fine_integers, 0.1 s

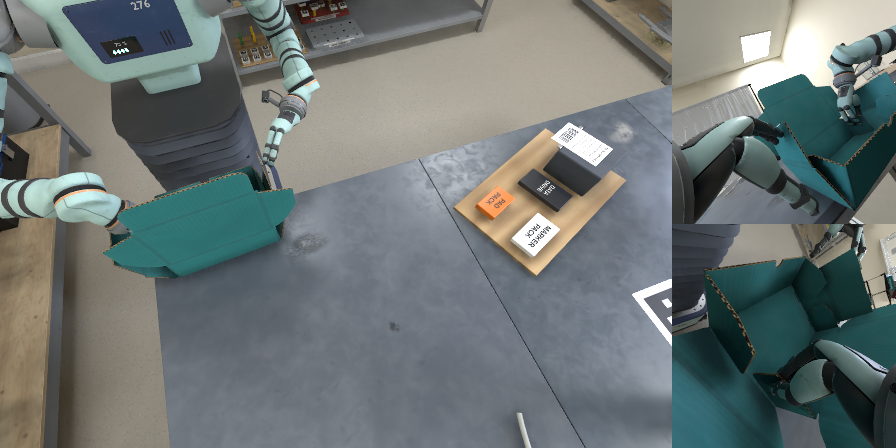R 458 -79 806, 26 -17 -95, -3 98 -19, 0, tips 13 33 104, 17 43 105, 4 43 104. L 334 185 860, 54 -51 -67, -69 20 -70, 81, tips 12 9 104, 18 -89 104, 3 -87 105. Base. Camera 868 176 1483, -46 14 -88, 31 95 -2
45770,-7883,80604,-768,28664,-2642,0,1336,3341,10402,1718,4294,10516,412,4314,10396,33424,18512,86030,-14681,22783,-11683,8060,1244,897,10373,1753,-8914,10420,307,-8732,10536,0,0,0

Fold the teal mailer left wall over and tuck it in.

45704,-8006,80250,-781,28716,-2693,0,1694,6463,8613,1577,2005,9141,416,3788,10191,33457,18494,86015,-14680,22792,-11674,8060,1259,929,10344,1793,-8893,10413,312,-8753,10534,-1,-16,-1
